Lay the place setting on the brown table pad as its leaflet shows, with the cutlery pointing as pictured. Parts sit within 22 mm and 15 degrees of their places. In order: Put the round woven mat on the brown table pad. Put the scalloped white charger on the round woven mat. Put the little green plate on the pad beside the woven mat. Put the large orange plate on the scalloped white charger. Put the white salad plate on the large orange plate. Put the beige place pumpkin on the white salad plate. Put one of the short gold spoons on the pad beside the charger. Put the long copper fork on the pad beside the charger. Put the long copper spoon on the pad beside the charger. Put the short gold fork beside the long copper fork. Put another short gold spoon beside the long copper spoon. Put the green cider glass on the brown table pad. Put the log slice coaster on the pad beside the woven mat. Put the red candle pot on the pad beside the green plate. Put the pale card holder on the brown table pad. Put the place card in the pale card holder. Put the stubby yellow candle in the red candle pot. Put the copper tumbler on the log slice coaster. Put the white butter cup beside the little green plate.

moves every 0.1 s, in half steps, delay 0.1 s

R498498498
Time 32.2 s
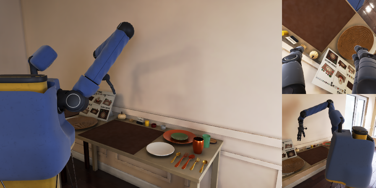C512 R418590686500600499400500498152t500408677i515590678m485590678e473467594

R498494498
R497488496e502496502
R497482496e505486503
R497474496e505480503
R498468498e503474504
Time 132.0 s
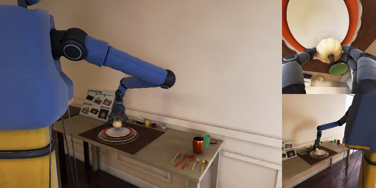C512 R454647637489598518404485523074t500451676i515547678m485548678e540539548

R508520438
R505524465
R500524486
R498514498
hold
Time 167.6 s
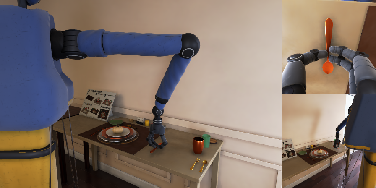C512 R524663565498600502420497560001t500486658i515510659m485510659e554494497

R414496560503500506500
R414496558503502506500t500502500i500498499m500497498
R412494559505502505500
R414494558505500505500
R418496556503500506500
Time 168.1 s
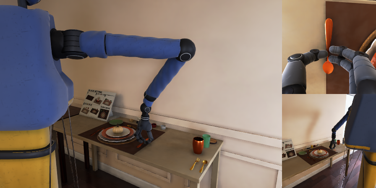C512 R502662582494600505421492560001t500486659i515510659m485510659e554499517

R429504550503502504500
R447514537503502504500
R471520519
R491522506
R498514498
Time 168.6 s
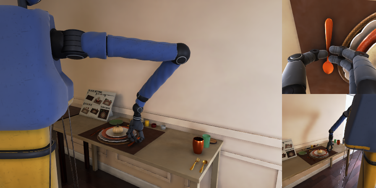C512 R490667591491599506421490561001t500486659i515510659m485509659e552504531

hold
hold
Ri500498499
R500500498t500501500i500499500m500499500
Rt500499500i500501500m500501500
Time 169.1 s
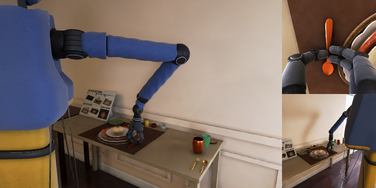C512 R490668591491599507421489561001t500486659i515510660m485510659e552504532

Rt500497500i500503500m500502500
Rt500496500i500504500m500504500
Rt500495500i500505500m500505500
Rt500494500i500509500m500509501
R498494498t500495500m500508501
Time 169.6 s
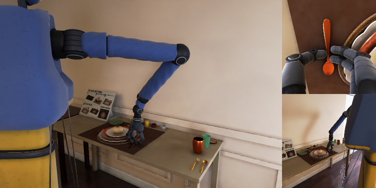C512 R490668591491599506421489561013t500480659i515516660m485516659e552504532

R498474498
R503454493
R528454475500498498500
R558464454497498496500
R576478441497498494500
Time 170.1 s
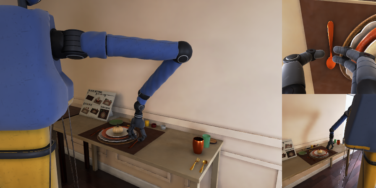C512 R497659586492600506421490560022t500477659i515521660m485521660e554499519

R583488436
R587494434497500496500
R589494433497498494500
R587492436497498494500e498478425
R587492436495500495500e497482428
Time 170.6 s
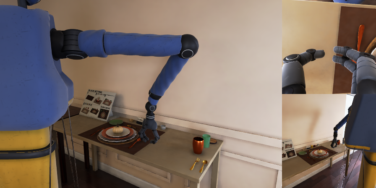C512 R520658569496600503420495559022t500477659i515521660m485521660e554492497

R587492436495500495500
R587492434497498494500
R587494434497498494500
R589492433497498494500e492484449
R587494434497498494500
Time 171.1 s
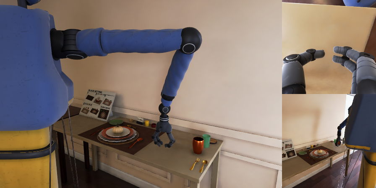C512 R543656550500600500419500558022t500477659i515521660m485521660e552487480

R585494436497498494500
R587494434497500494500
R587492434497500494500e491486469
R587492434497498494500e491488471
R585492438497498494500e495496483
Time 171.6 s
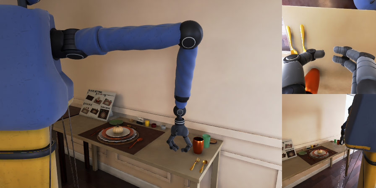C512 R567655532504600498418504557022t500477659i515521660m485521660e549482469

R578492443497500494500e496490488
R567494451497500494500e500498500
R549496462e500502500
R531494477e500498502
R512496488498498498500e504508510
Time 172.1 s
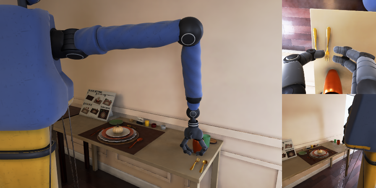C512 R583654520506600496418507557022t500477659i515521660m485521660e547479465

Re504506510
R498498500500500498500
hold
hold
R498496500
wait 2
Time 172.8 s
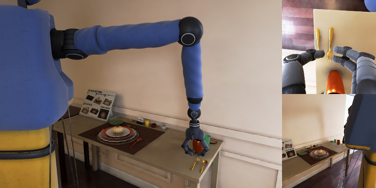C512 R583654520507600495418509556022t500477659i515521660m485521660e547479465

hold
R498512498500502500500
R497528496
R500536498500502500500
R498536500
R498536500
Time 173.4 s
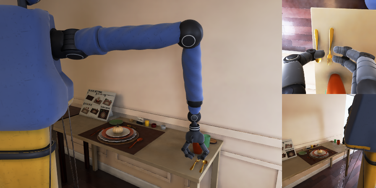C512 R583661519507600495418508557022t500477659i515521660m485521660e549483471

R498534498
R496528501
R498520500
R498510500
R498500500
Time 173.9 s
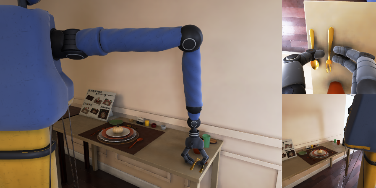C512 R583669519507600495418509557022t500477659i515521660m485521660e551486477

hold
hold
R498498500t500506500i500496500m500496500e504500524
R498502500i500495500m500495500e507500531
R496502499t500505500i500495500m500495500e504504526
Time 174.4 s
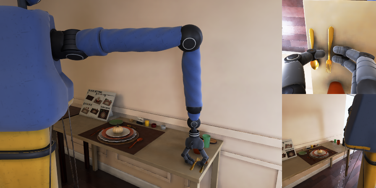C512 R583669519507600495418509557015t500481659i515518660m485518660e551485479

Rt500504500i500495500m500495500
Ri500495500m500495500
Rt500503500i500496501m500496501
Rt500504499i500495500m500495500
Rt500501500i500495500m500495500
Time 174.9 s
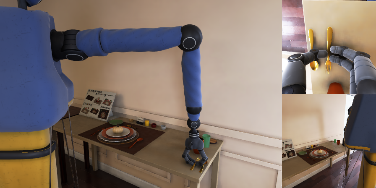C512 R583669519507600495418509557003t500485659i515511660m485511661e551485480

Rt500501499i500499499m500499499
Rt500502497i500499498m500499498
hold
R498496500t500504498i500497499m500497499
R498492500
R498488498t500503500i500498500e502494512
R498480498
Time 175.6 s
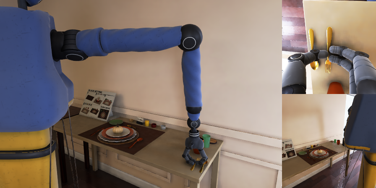C512 R583668519507600495418509557000t500487658i515510660m485510660e551484480

R494472501
R479454509i500498499m500498499
R460438518
R434448533
R412466544500502502500t500502499i500498499e499498494
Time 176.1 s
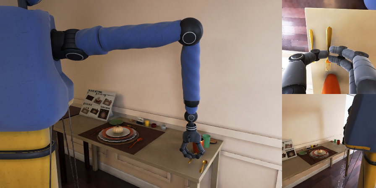C512 R576657523507600495418509557000t500488658i515510660m485509660e549478473

R403478552e503510508
R405482552e504514515
R403484552500500502500
R403482552
R403480552
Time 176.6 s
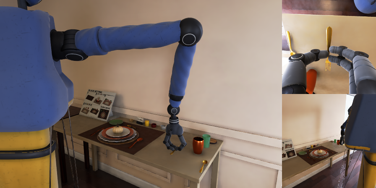C512 R550652538506600496419508558000t500488658i515510660m485509660e550479475

R403482552500500502500
R405482552e510522535
R405482554500502502500e511530541
R406482556500502502500
R404484556500500502500
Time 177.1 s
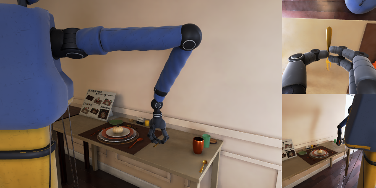C512 R525648553505600496419507559000t500488658i515510660m485509660e553485486

R405486552500500502500
R406482556e507534568
R408482555500500502500e503538572
R408482555
R408484555500500502500
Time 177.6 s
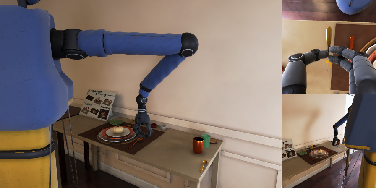C512 R501645569504600497419505559000t500488658i515510660m485509660e555494506

R408486557
R408486557500502502500
R408484557
R408484557500500502500
R408486559e475526609
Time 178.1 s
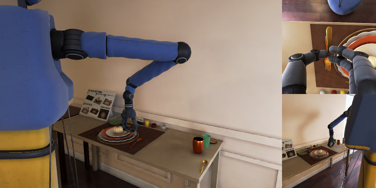C512 R477641586503600497420504560000t500488658i515510660m485509660e552504534

R410486559e469526610
R409486563e465528609
R408488559500500502500e461524601
R410486561e456516602
R414486560502502500500e452508603
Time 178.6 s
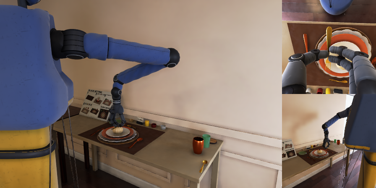C512 R453638603502600498420503560000t500488658i515510660m485509660e541510565

R420488557e448508595
R414488560502500502500e445508590
R414488560e444508584
R413486564e437510585
R413488564e432508584
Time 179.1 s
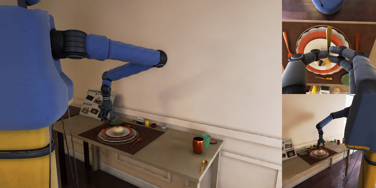C512 R431636621501600499420502560000t500488658i515510660m485509660e525512592

R413490564502502502500e429504578
R413488566e429490576
R414488568e428492572
R413488566e424486571
R417496566502500502500e418472570
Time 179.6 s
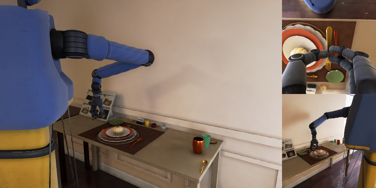C512 R408634640501600499421501561000t500488658i515510660m485509660e504511614

R419504564e423480561
R433534551t500501500i500497499
R453568536
R479594518
R492602503
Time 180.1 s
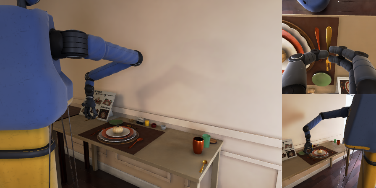C512 R394647652500600499421501561000t500488658i515509660m485509660e487516626

R499594496
R499580496
R499560496
R499540496
R502520498
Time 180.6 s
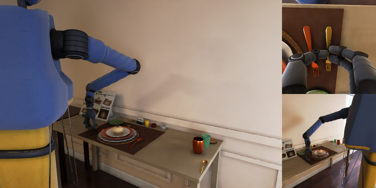C512 R394667653500600500421500561000t500488658i515509660m485509660e484529624

hold
hold
hold
hold
R498500498t500501500i500499499m500499500
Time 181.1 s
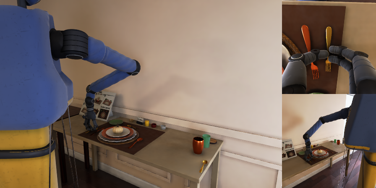C512 R394668652500600500421500561000t500488658i515509660m485509659e484529624

Rt500499500i500501500m500501500
Rt500498500i500502500m500502500
R499500496t500496500i500503500m500504500
Rt500495500i500505500m500505500
Rt500491500i500511500m500510500
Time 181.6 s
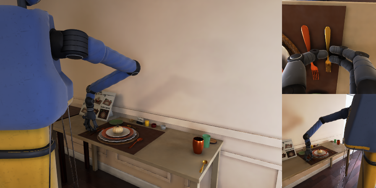C512 R394668652500600500421500561006t500484658i515512660m485513659e484530624

R498492498
R498474498t500495500m500506501
R501452496
R520434483
R539432465m500501500
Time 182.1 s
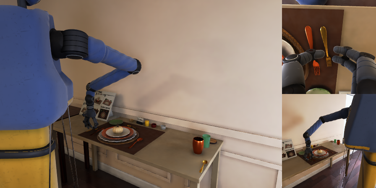C512 R396660651500600500421500561023t500476658i515522660m485521660e488525623

R559452448t500501500
R574480433498498498500e573482452
R584492428e580484443
R584494430e579486437
R584494430498500498500e578486433
